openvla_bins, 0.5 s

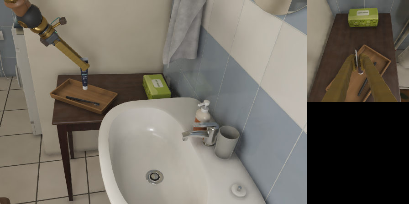R -332 -178 1365, 51 52 68, 39 57 -72, 7. Camera 1539, 9 -80 -59

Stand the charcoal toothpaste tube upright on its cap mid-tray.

124 137 140 129 126 125 10
